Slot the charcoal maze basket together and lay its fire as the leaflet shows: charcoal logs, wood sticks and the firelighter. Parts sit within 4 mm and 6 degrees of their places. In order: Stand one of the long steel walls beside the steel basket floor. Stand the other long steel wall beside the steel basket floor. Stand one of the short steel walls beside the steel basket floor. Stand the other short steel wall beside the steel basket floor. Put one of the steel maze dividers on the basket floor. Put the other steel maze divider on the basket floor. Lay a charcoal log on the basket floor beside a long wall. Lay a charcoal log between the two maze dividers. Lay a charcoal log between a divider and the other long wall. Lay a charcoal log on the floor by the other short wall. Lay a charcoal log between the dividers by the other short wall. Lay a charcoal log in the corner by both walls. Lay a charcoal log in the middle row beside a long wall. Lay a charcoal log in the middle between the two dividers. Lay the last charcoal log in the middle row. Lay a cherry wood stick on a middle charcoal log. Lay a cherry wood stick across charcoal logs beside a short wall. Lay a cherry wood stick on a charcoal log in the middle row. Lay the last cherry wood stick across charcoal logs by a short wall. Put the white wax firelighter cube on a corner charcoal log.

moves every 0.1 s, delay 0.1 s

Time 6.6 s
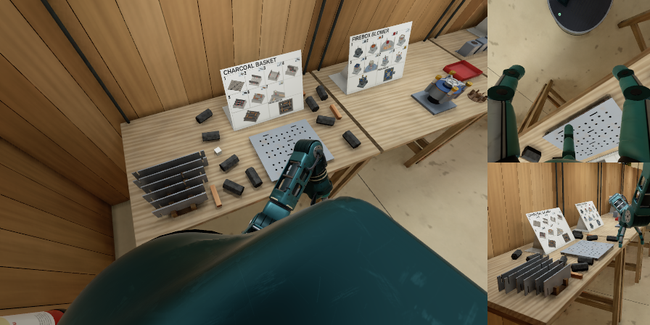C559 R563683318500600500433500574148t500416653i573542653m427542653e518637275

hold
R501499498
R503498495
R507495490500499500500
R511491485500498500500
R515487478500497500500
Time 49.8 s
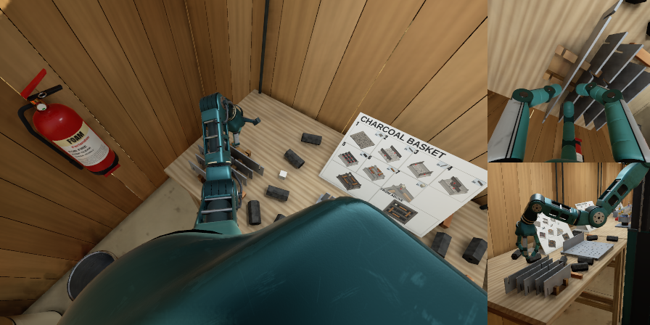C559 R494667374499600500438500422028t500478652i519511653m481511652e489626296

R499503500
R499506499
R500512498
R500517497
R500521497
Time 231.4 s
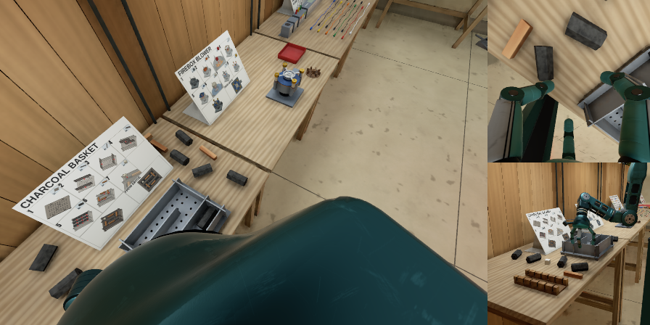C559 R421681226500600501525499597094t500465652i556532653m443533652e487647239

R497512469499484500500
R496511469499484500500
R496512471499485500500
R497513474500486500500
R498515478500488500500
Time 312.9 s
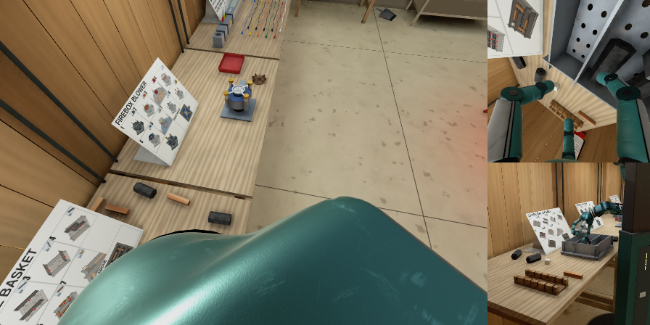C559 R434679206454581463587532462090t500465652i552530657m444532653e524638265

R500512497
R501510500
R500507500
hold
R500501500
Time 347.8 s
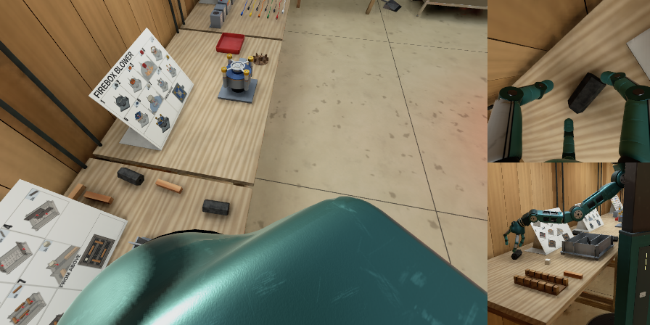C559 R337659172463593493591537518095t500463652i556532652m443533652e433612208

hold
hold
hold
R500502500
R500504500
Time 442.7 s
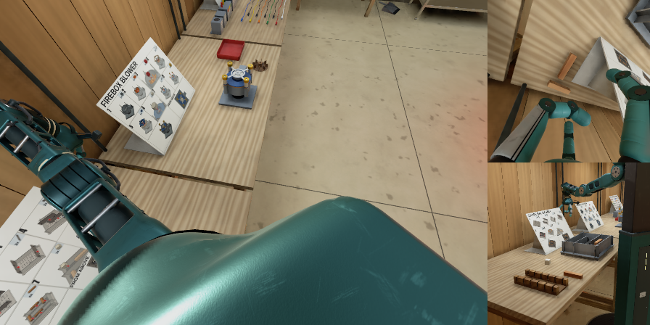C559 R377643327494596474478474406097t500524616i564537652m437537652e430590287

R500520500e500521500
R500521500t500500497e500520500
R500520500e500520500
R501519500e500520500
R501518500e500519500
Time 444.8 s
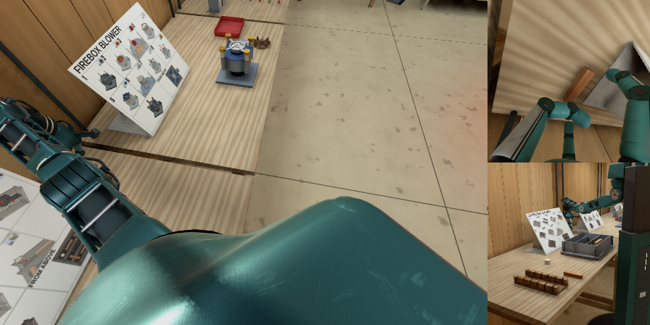C559 R377642327494596474478474406097t500523613i564537652m437537652e430589287

R500510500t500501501e499511500
R500515500e499515500
R500514500t500500501e500514500
Rt500500502
hold
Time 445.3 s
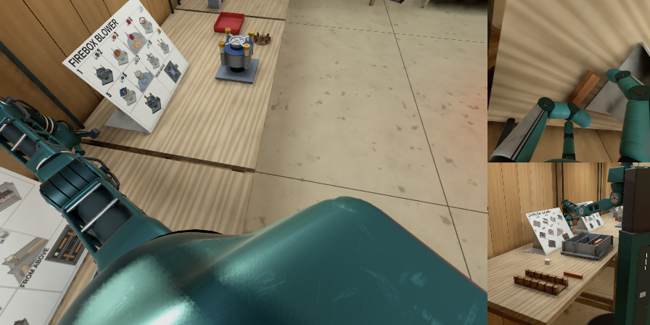C559 R377642327494596474478474406097t500524615i564537652m437537652e430589286

R500500500
Rt500500497
Rt500500497
hold
R500501499
R499502497
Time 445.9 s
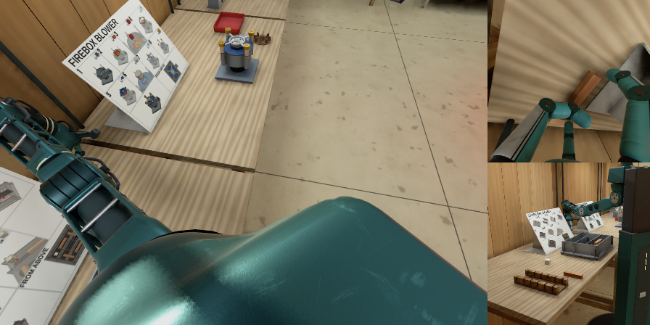C559 R377642327494596474478474406097t500524613i564537652m437537652e430589286

R498505495
R497507495
R497509495t500500501
R497510496501500500500
R499512498t500500501
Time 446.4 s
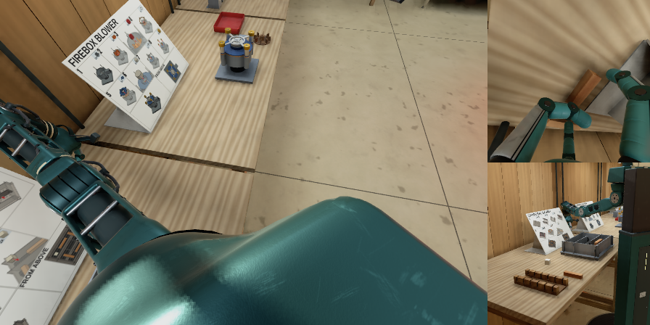C559 R376645324494596474478474406097t500524613i564537652m437537652e429591285

R500512499t500500501
R500510500t500500502
R500507500t500500502
hold
Rt500500497
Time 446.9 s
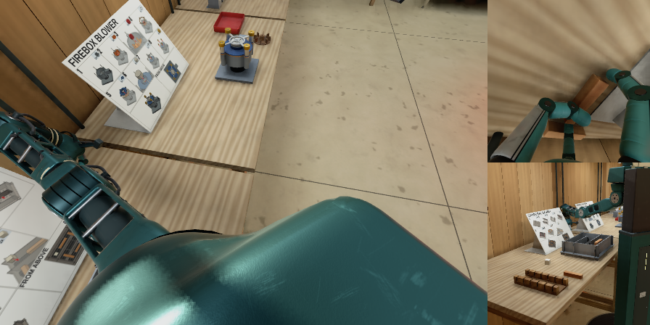C559 R376650324494597475478474406097t500524616i564537652m437537652e429592284

R500500500t500499497
hold
Ri493496500m507496500
Ri492496500
Ri493496500m507496500
hold
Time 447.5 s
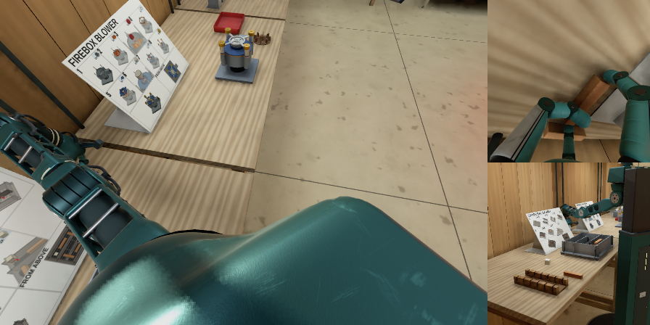C559 R376650324494597475478474406088t500523613i558533652m442533652e429592284

Ri496498501m504498501
Rt500501501i494496501m506497501
Ri492495501m507496501
Rt500501502i490494501m509495501
Ri489494501m510494501
Rt500500502i488493500m511494500
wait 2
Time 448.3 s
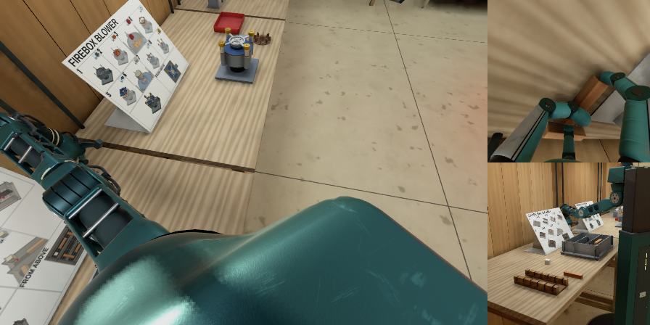C559 R376650324494597475478474406085t500524616i555532652m444532652e429592284

hold
R500499500
R500497500
R500495500
R500494500
R501492501
R502490502
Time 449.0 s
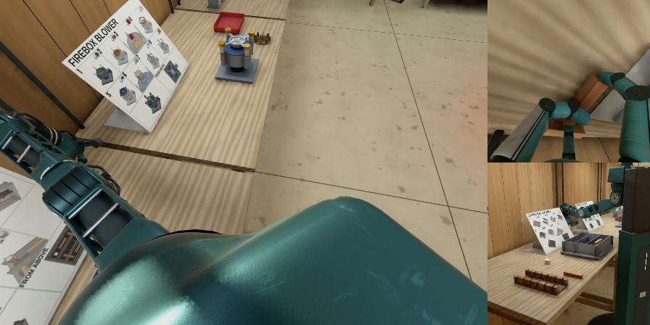C559 R376648324494597475478474406085t500524616i555532652m444533652e429592284

R502490502
R502493501
hold
hold
hold
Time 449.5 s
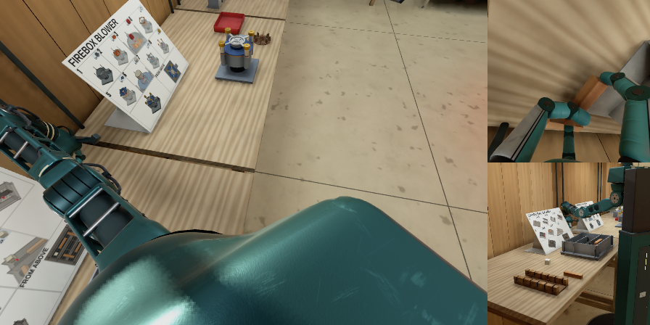C559 R376645325494597475478474406085t500524616i555532652m444533652e430592285

R500498500
R500495500
R500491500e499490501
R500486500e500484500
R500481500e500479500
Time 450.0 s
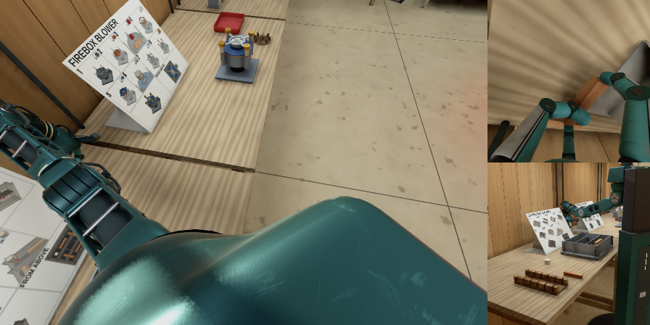C559 R376644325494597475478474406085t500524616i555532652m444533652e430591285

R501478500e500478500
R500473500e499475500
R500470500e499474501
R500471500e499475500
R501475500e500476500
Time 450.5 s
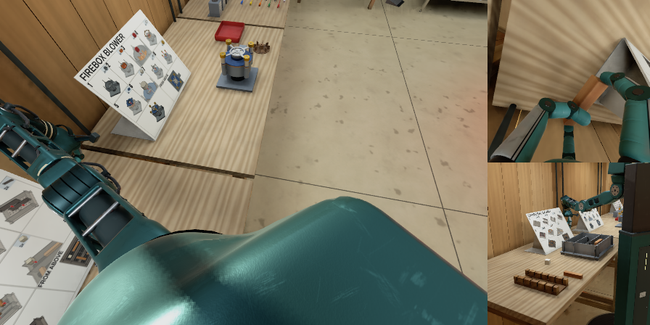C559 R376643325494597475478474406085t500524616i555532652m444533652e429590285

R501477500e500476500
R500477500e500476500
R500477500e499476500
R500477500e499476500
R500477500e500476500
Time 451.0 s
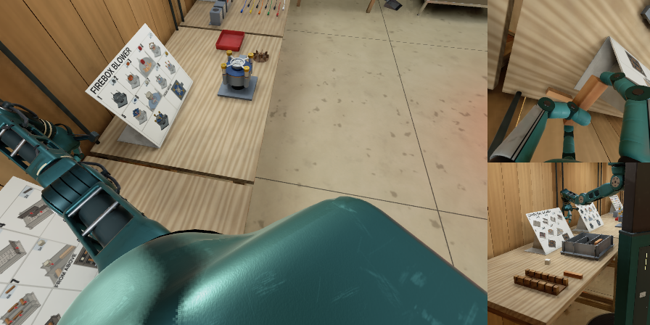C559 R376643325494597475478474406085t500524616i555532652m444533652e429590285

R500475500e499475500
R500475500e499476500
R500478500e500477500
R500478499e500477500
R501476499e500476500
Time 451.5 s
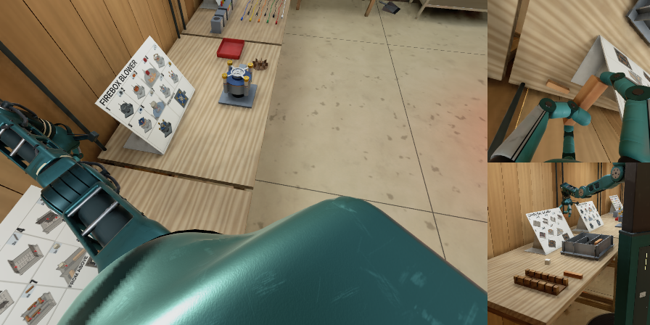C559 R376643325494597475478474406085t500524616i555532652m444533652e429590285

R500475500e500476500
R500477500e500476500
R500477500e500476500
R501476500e500476500
R500476500e500476500
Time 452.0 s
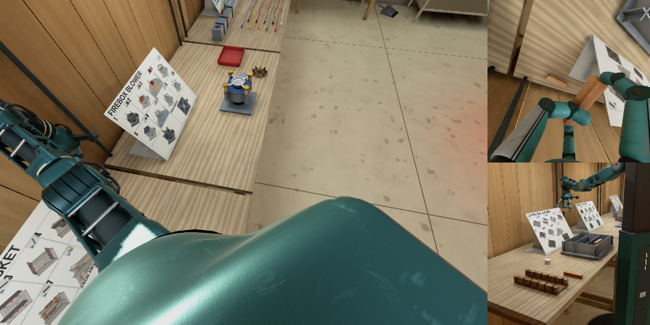C559 R376643325494597475478474406085t500524616i555532652m444533652e429590285

R500479500e500476500
R500483500e500477500
R500488500
R501493500e500492500
hold
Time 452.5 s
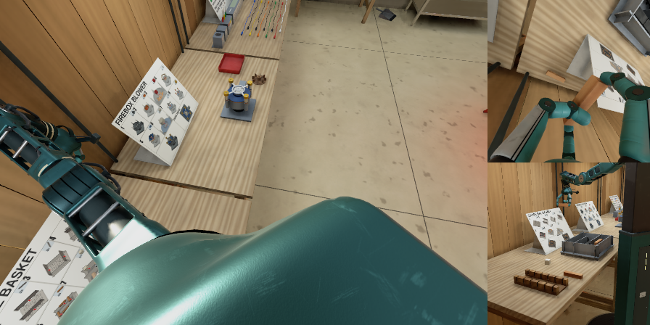C559 R376644325494597475478474406085t500524616i555532652m444533652e430591285

hold
hold
hold
R503501500
R507505500500499500500
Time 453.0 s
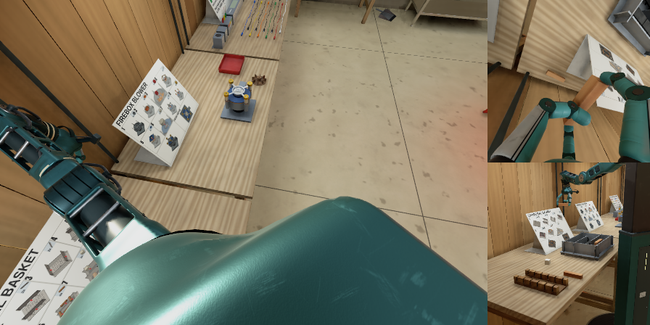C559 R377645325494597475478474406085t500524616i555532652m444533652e430593285

R513511499500498499500
R519516499501497499500
R526523499501496500500
R532528499501495500500
R534530499502495500500
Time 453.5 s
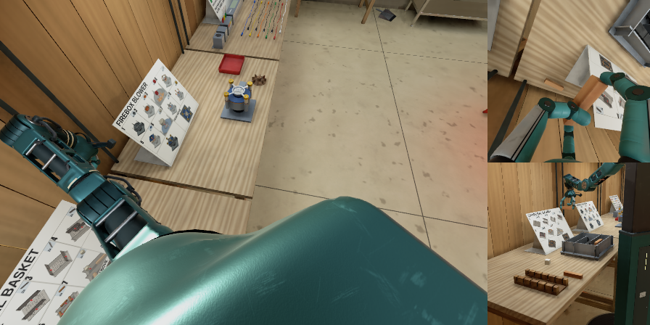C559 R388655324496597476483476404085t500524616i555532652m444533652e439609282

R535531498502495500500
R534529494501495499500
R533525489501496499500
R531520481
R530517474501500500500
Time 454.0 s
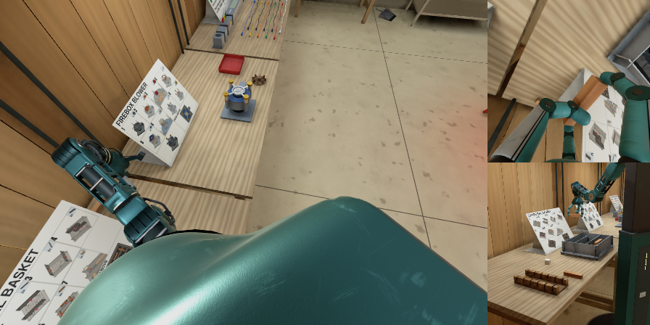C559 R405669320498598479490479403085t500524616i555532652m444533652e453628274

R529514468500502500500
R528512465500503499500
R527511464499503499500
R527511463499503500500
R527511463499502500500
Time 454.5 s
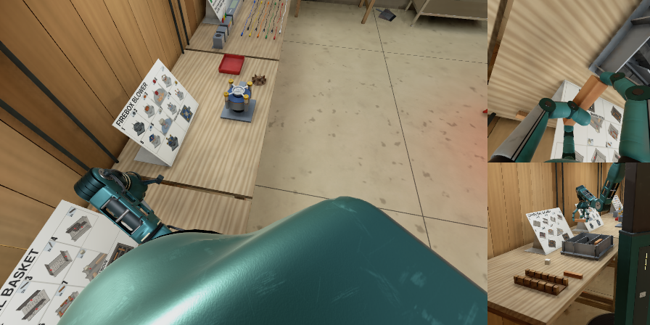C559 R420675302497598480486479403085t500524616i555532652m444533652e468641260

R528510463500502499500
R528510463500503499500
R527510463499503500500
R526510463499502500500
R526511465499502500500
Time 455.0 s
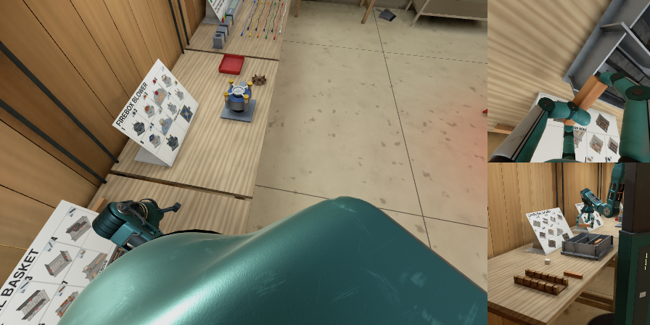C559 R434681282496598480482479404085t500524616i555532652m444533652e485647246

R524511469499502499500
R521511473499502499500
R516509480
R512508487
R507505493500500500500
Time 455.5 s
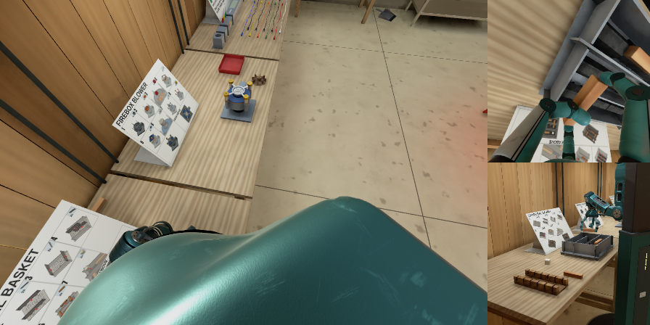C559 R444686270496598479479479405085t500524616i555532652m444533652e499648238

R503503496
R501501498
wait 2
R500500500
hold
R500502500
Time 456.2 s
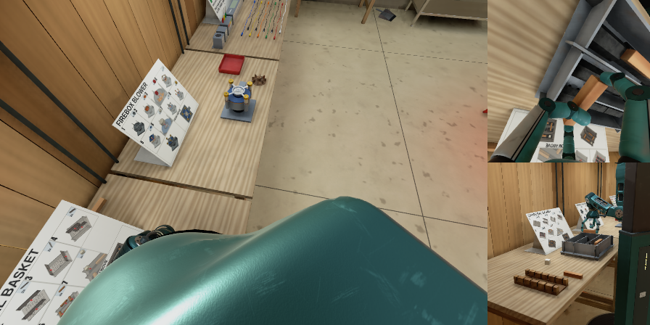C559 R445687268496598480479479405085t500524616i555532652m444533652e500648237

R500503499
R500506498500499500500
R499508498
R499510498
R499511499
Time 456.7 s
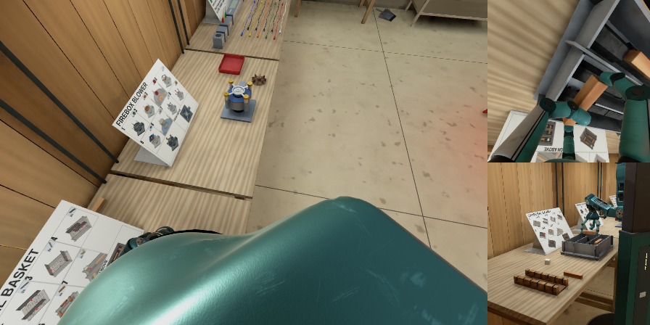C559 R445690267496598480480479404085t500524616i555532652m444533652e501648237

R500511500
R500510500
R500508500
R500505500
hold
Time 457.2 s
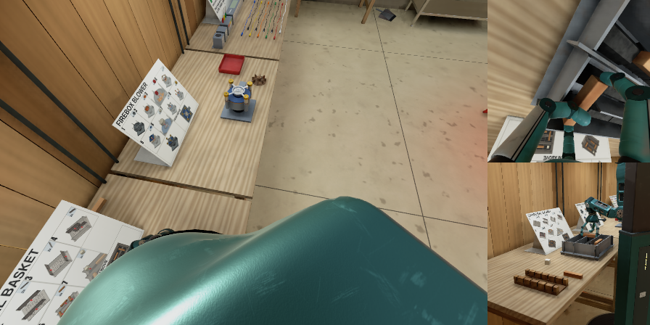C559 R445695267496598480480479404085t500524616i555532652m444533652e502647236

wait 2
R500501500
R500502500
R500504500
R500505500
R500505499500499500500
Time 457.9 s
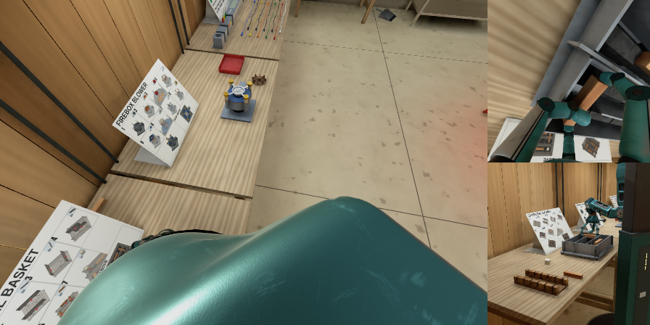C559 R445696267496598480480479404085t500524616i555532652m444533652e503647236

R500503499
Rt500498498i499500500m502499500
R500502500t500495503m503498501
Rt500493504i499499501m505497501
Rt500493504i497498501m507496501
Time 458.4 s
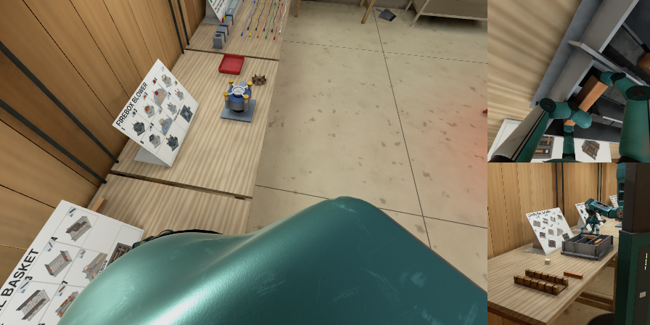C559 R444697267496598480481479404086t500523613i557533652m443533652e503647236

Rt500493504i495497501m508495501
Rt500494503i492495501
R500503501
hold
hold
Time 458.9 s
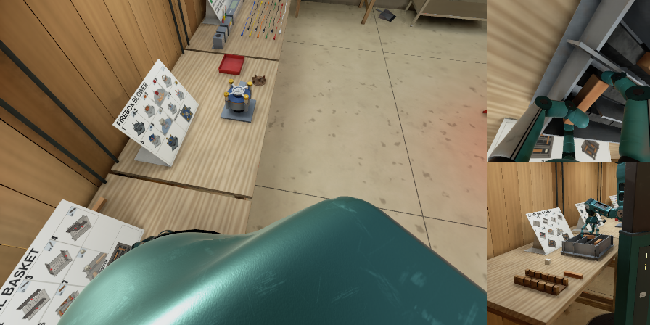C559 R444697267496598480481480404083t500519611i557533653m445532653e503647236

hold
Rt500508501i502501500m497502500
Rt500509502i503502500m495503500
R500502501t500509502i504502499m495503500
Rt500503503i504502499m498501500
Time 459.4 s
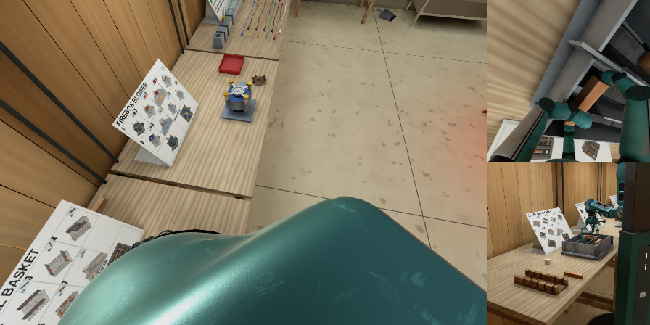C559 R444697267497598480480479404092t500527613i559534653m441534653e503647236

Rt500498503m501499500
Rt500494503i502501499m504498500
Rt500493505m505497500
Rt500493505i501501500m502499500
Rt500493504i500500501
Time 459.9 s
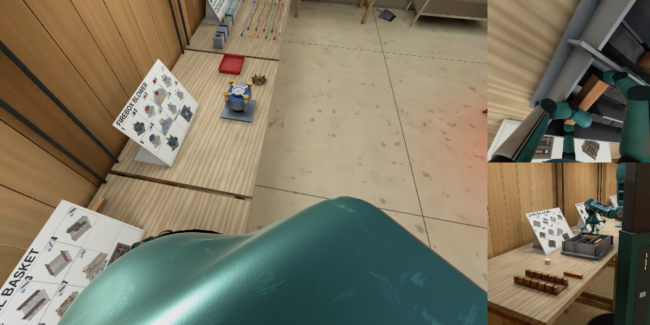C559 R444697267496598480480479404088t500524615i560534652m444532653e503647236

Rt500493504i498499501m499501500
Rt500493504i497498501
Rt500493503i496498500
Rt500495502
Rt500497499i498499500m498501500
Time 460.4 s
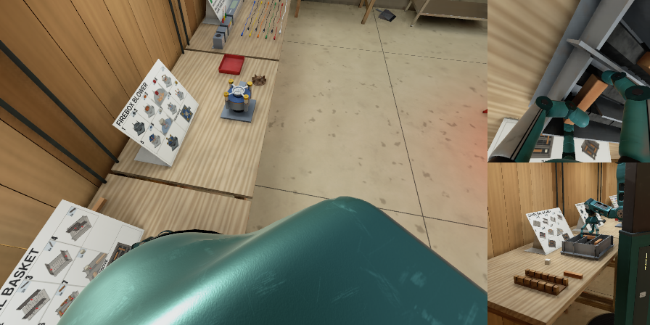C559 R444697267496598480481480404085t500519612i557533653m442533653e503647237

Rt500501497i500500501m497502500
Rt500504497i501501500
Rt500507498i502501500m499501500
Rt500508501i501501500m501500500
Rt500503505i502501500
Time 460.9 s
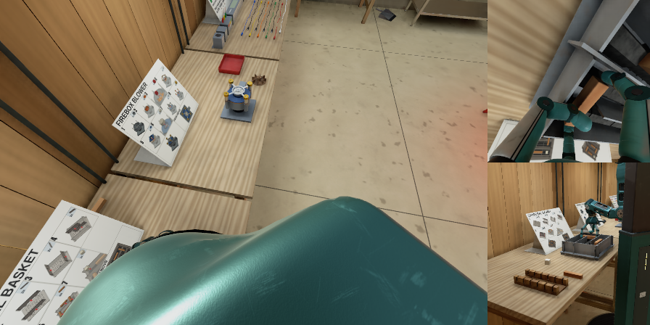C559 R444697267496598480480479404091t500526609i558533653m440535653e503647236

Rt500499506
Rt500497502i502501499
Rt500495503i502501499
Rt500493504i503501499
Rt500493504
Rt500493504
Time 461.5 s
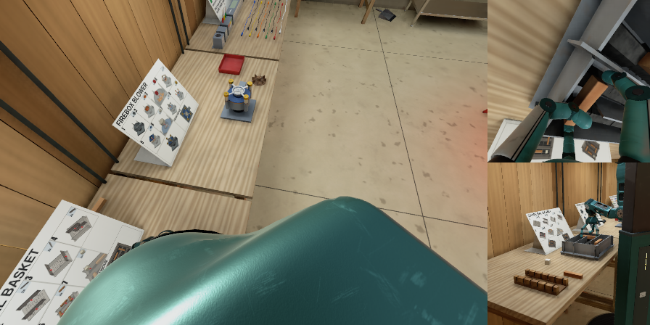C559 R444697267496598480480479404090t500523612i559534653m441534653e503647236

Rt500493504i501501500
Rt500495502i500500501
R500501502t500498499i499499500
R500500502t500501498i497498501
R500498501t500505497
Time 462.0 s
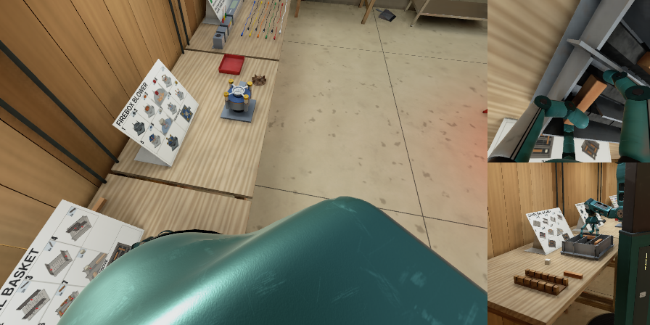C559 R444697267496598480481480404087t500519610i559534653m441534653e503647236

R500496500t500508497i499500500
R500494500t500504502i501501499
R500493500t500501506
R500490500
R500488500t500499501i501501500
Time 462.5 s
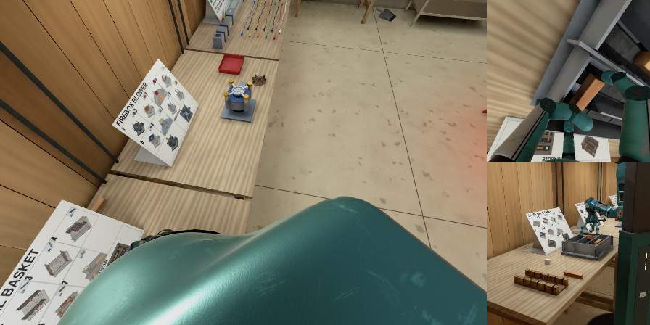C559 R444694267496598480480479404090t500524612i558534653m441534653e502647236

R500485500
R500484500
R500486499
R500490499
hold
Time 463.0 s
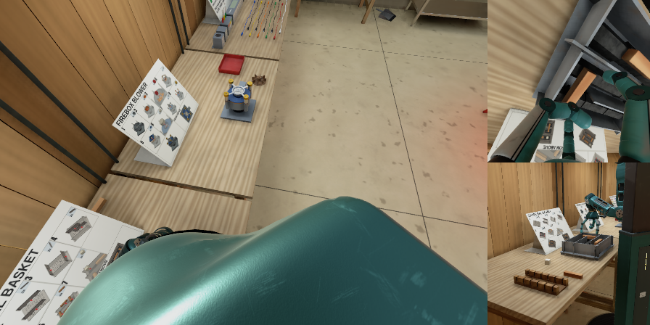C559 R444687267496598480480479404091t500524612i559534653m441534653e500648237

Rt500500501
hold
Rt500500502m499500500
R499499501
R498498503t500500502
R496496507
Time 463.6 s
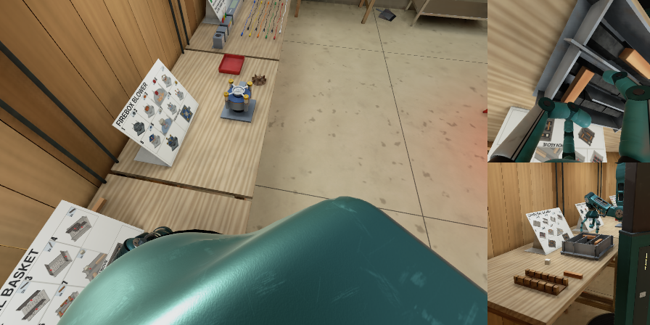C559 R444686267496598480481479404091t500524614i559534653m440535653e500648237

R491493513t500500502
R486489520500499501500t500500501
R482485527501497502500t500500498
R479483534502495503500
R478482537503493504500
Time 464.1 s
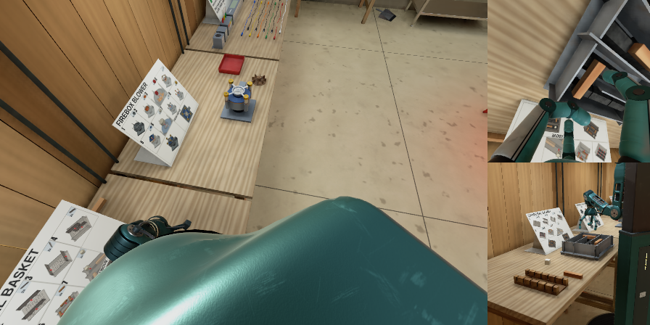C559 R438680277495598480484479403091t500524615i559534653m440535653e489647243

R477482538503491505500t500500499
R477481538503491505500
R476481538504491505500
R476482538504491506500
R477482538503491506500
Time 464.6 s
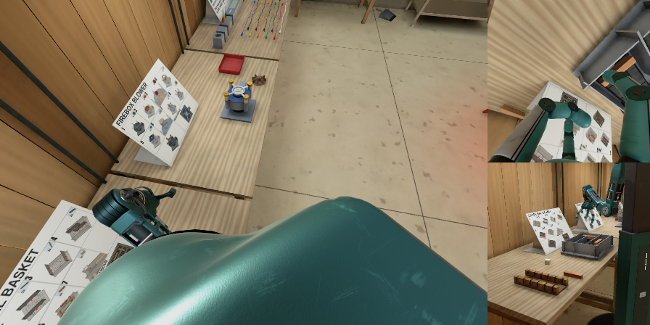C559 R425671297490598484501484401091t500524613i559534653m440535653e476644255

R477482538503491506500t500500501
R477482538504491506500
R476481538504491506500t500500502
R475481537503491505500t500500502
R473480532503491505500t500500502
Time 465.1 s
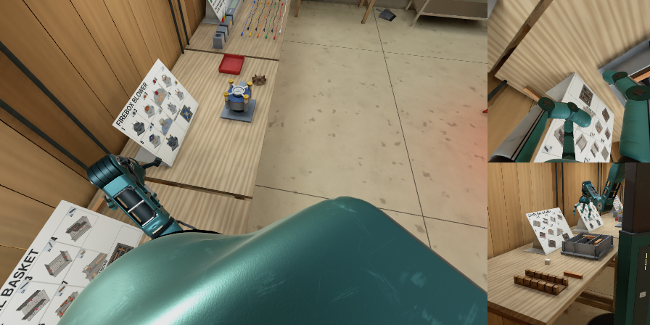C559 R413661317482598487519490402091t500524615i559534653m440535653e465636270

R470481524502491505500
R465481514501491505500t500500498
R461480506499490504500
R458480499498490504500
R456480495498490504500t500499499
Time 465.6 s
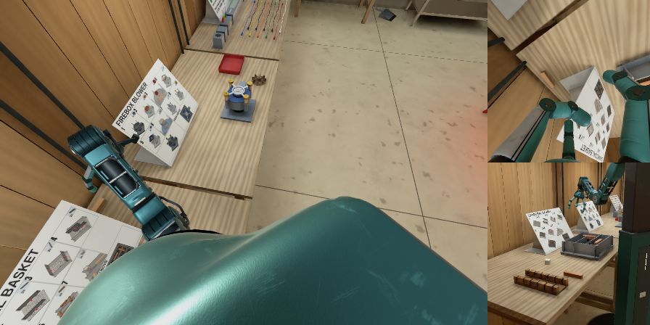C559 R395651327478596484536492407091t500524614i559534653m440535653e454625279

R455481493498490503500t500500499
R455481494498491503500
R456481494498491504500
R456480494498490504500
R457481495498490503500t500500501
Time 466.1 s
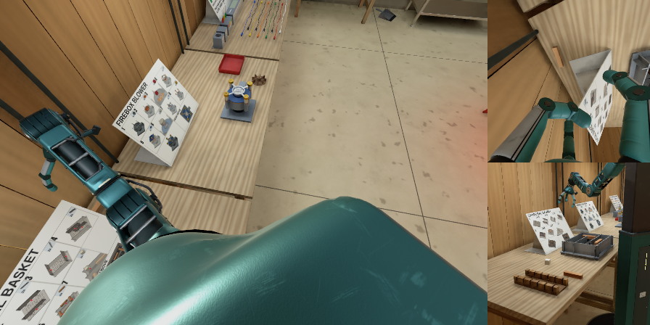C559 R372641323476594475552491415091t500524613i559534653m440535653e440609284

R458482495498491503500
R464484496498493503500t500500502
R471487497499494503500t500500502
R481491498500496502500t500500502
R489495498500498501500
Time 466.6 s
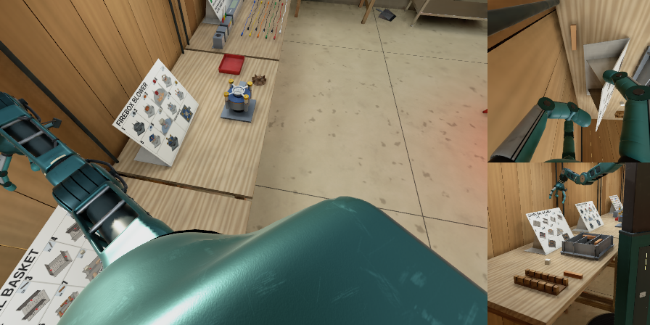C559 R353633321477592469565491424091t500524615i559534653m440535653e430589287

R495497499500499501500t500500498
R499499500t500499498
Rt500499498
Rt500500499
Rt500500499
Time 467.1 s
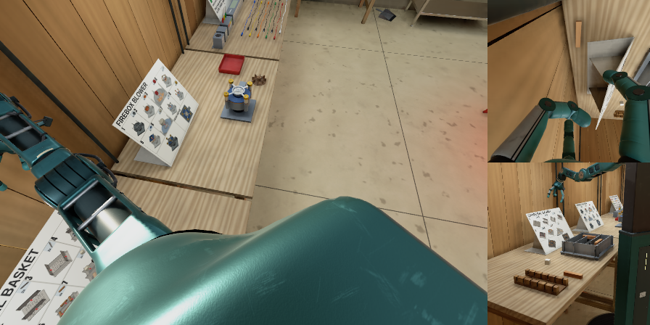C559 R351632321476592468566491425091t500523614i559534653m440535653e429587287

hold
Rt500492513i485491502
Rt500486521i485491501
Rt500489513i485491501
Rt500489508i485492499
Rt500490506i487492499
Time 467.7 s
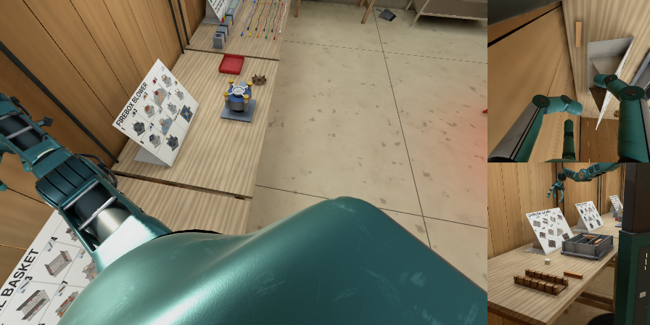C559 R351632321476592468566491425071t500511630i544525654m440535653e429587287

Rt500488507i487493499
Rt500488507i489494499
R500500500t500489505i492495500
Rt500491502i495497500
Rt500491501
